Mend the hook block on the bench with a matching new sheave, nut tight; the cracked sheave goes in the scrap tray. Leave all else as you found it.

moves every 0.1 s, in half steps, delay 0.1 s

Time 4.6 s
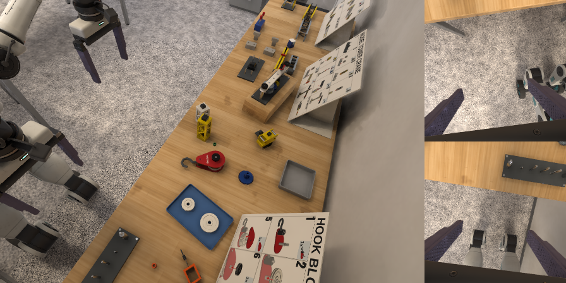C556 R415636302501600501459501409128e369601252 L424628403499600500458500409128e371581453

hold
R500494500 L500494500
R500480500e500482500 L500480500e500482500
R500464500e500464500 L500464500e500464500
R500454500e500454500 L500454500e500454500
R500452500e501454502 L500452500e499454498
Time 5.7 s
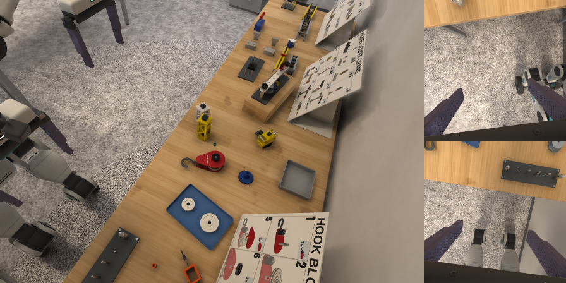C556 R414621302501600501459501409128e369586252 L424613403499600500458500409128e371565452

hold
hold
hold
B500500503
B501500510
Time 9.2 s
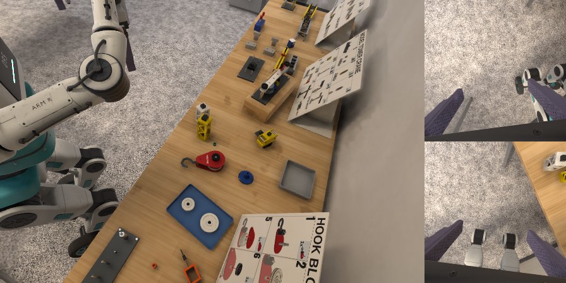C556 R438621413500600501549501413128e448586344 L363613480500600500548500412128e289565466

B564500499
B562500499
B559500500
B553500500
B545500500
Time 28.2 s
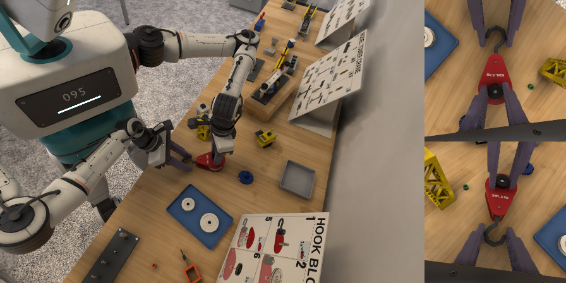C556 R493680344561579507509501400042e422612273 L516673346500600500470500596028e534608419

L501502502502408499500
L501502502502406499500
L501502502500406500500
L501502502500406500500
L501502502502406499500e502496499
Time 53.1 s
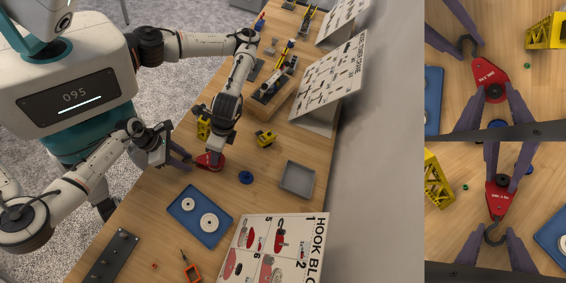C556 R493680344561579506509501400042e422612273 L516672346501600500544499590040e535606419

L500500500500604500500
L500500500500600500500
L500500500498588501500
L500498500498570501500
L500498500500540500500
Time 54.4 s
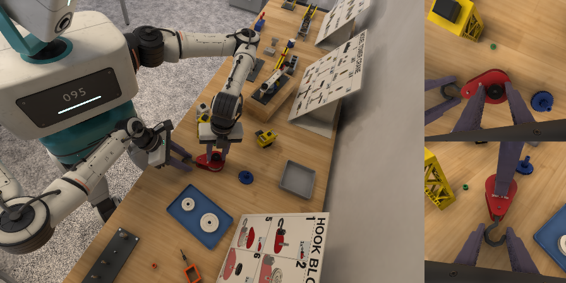C556 R493680344561579506509501400042e422612273 L516672346500600500600500510040e534607419

L500500500500500500494
hold
L500500500500500500494
hold
hold
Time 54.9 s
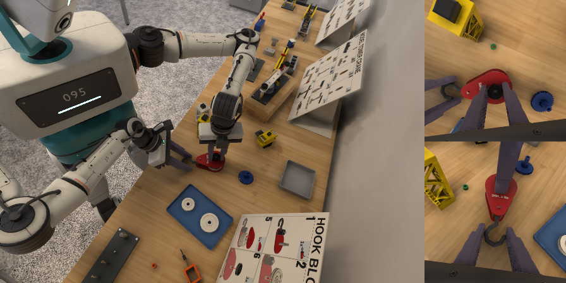C556 R493680344561579506509501400042e422612273 L516672346500600500600500510029e534607419

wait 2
L500500500500472500500
L500500500500444500500
L500500500500424500500
L500500500500410500500e501494497
L501500502500404500500
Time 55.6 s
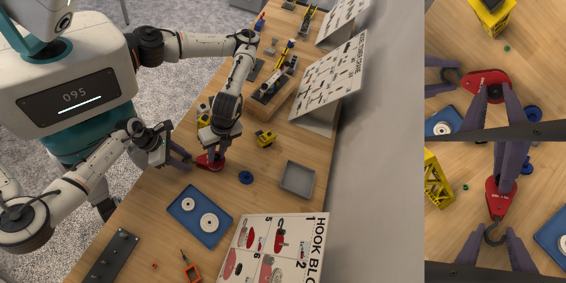C556 R493680344561579506509501400042e422612273 L516672346501600500585500552029e534607419

L501500502500404500500
L501500502500404500500
L500500500500404500500
L500500500500404500500
L501500502500404500500
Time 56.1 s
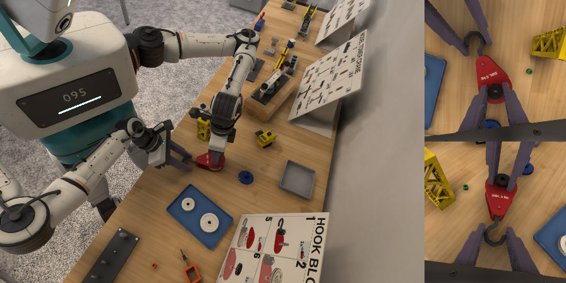C556 R493680344561579507510501400042e422613273 L516672346501600500511500599029e535607419

L501500502500404500500
L501502502500404500500e499496503
L501500502500404500500
L501500502500404500500
L501500502500404500500
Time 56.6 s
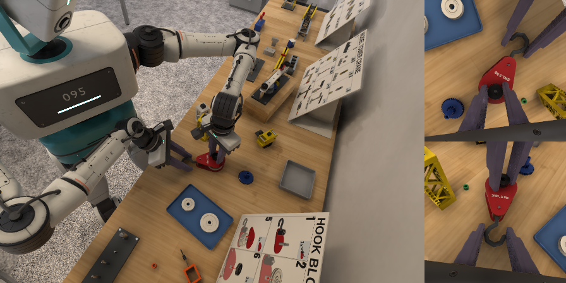C556 R493680345561579507510501400042e422612273 L516672347500600500428500569029e534607419

L501500502500404500500
L499502503500404500500
L499502503500404500500
L499502503500404500500e500494500
L499502503500404500500
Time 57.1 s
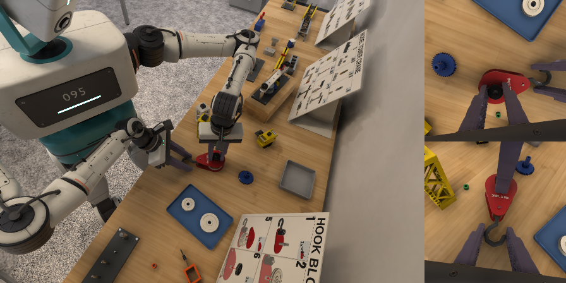C556 R492680345561579507510501401042e422612273 L516672347500600500401500485029e534608420

L498502501501404502500
L498502501501404502500
L498500501501404502500
L498502501500404500500
L498502501500404500500
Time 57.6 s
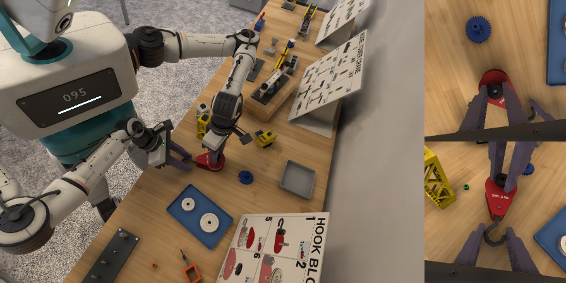C556 R492680345561579507510501401042e422612273 L516672347500600500452500413029e534607419

L498502501501404502500
L498502501501404502500e501496497
L498500501500406500500
L497500499500406500500
L499500498500406500500
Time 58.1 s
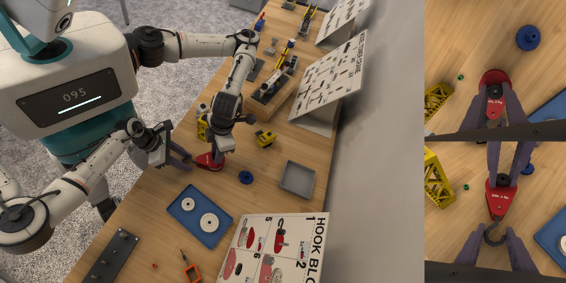C556 R492680345561579507510501401042e422612273 L516672346500600500539500408029e534607419

L499498498500416500500
L499498498500434500500
L499498498498462501500
hold
hold
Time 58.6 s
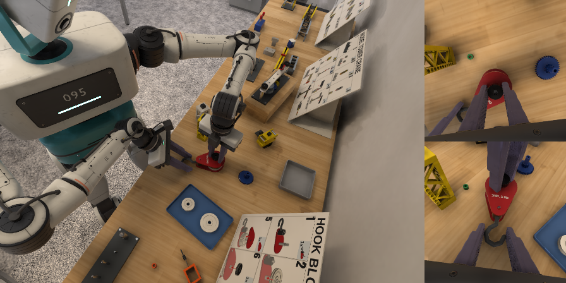C556 R492680344561579507510501400042e422612273 L516672346500600499583500445029e534608419

hold
L500496500500500500500
L500494500
hold
hold
R500500500
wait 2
L500500500
L500502500500500500515
L500502500500500500511
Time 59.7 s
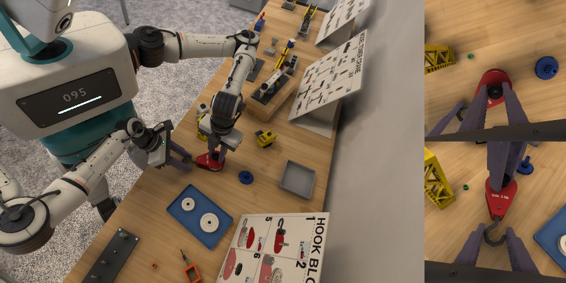C556 R492680344561579507509501400042e422612273 L516672346500600499583499445029e534608419

hold
hold
hold
hold
hold
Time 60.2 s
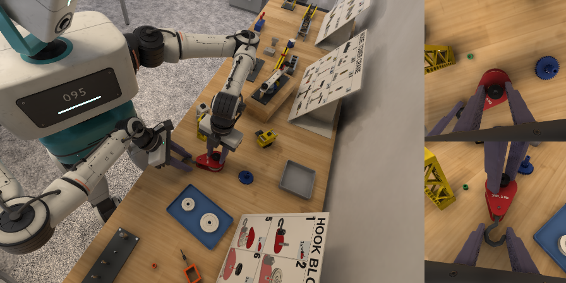C556 R493680344561579507509501400042e422612273 L516672346500600499583499445040e534608419

hold
L500500500500530500500
L500500500500560500500
L500500500500582500500e500496500
L500500500500596500500
L500500500500602500500
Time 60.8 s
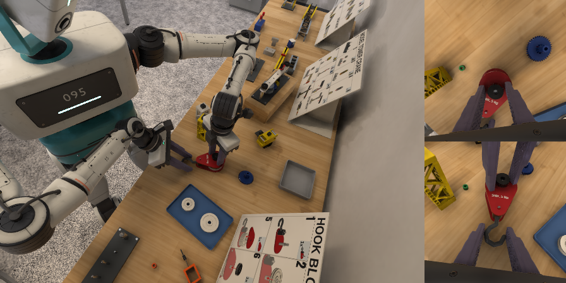C556 R493680344561579507509501400042e422612273 L516672346500600499548499412040e534608419

L500502500500602500500
L500500500500602500500
L500500500502602499500e502494496
L500500500502602499500
L500500500500602500500
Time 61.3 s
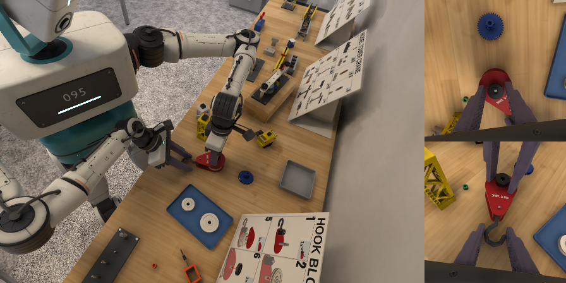C556 R493680344561579507509501400042e422612273 L515672346500600500454500411040e534607419

L499500503500602500500
L501498502500604500500
L500498500500604500500
L500500500500602500500
L500500500500602500500e501492497
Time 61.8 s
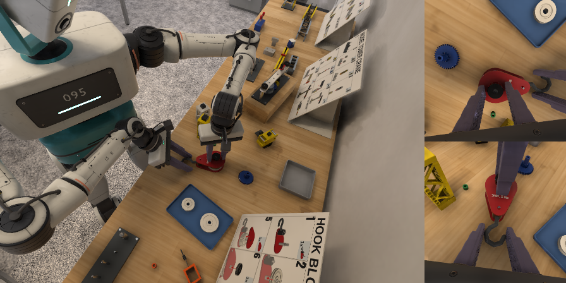C556 R493680344561579507509501400042e422612273 L516672347499600500401499488040e534608420

L500500500500602500500
L500500500500602500500
L500500500500602500500
L500500500499602498500
L500500500499602498500
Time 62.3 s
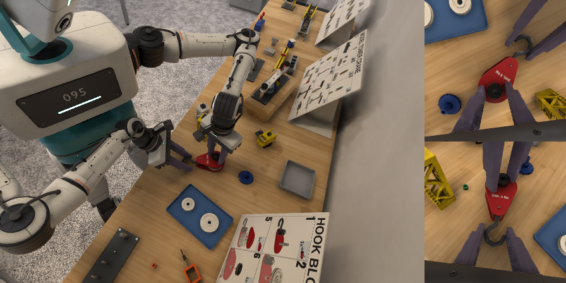C556 R493680344561579507509501400042e422612273 L516672347500600501434499575040e534607419

L500500500500604500500
L500500500500604500500
L500500500500602500500e500496500
L500500500500602500500
L499500498500602500500
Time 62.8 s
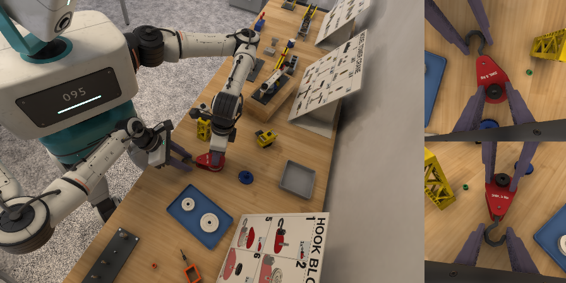C556 R493680344561579507509501400042e422612273 L516672346500600500526500597040e534607419

L500502500500602500500
L502500499500602500500
L500500500500600500500
L500500500500588500500e501492502
L500500500500572500500
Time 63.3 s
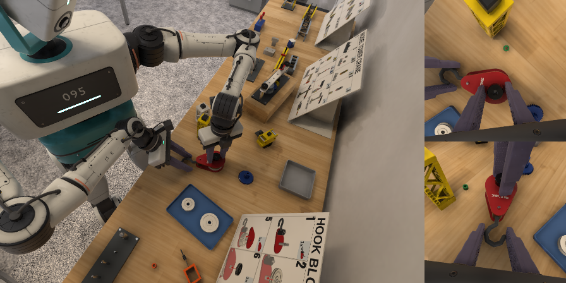C556 R493680344561579507509501400042e422612273 L516672346500600500594500535040e535607419

L500498500500540500500
L498500501498512501500
hold
L500500500500500500500
hold
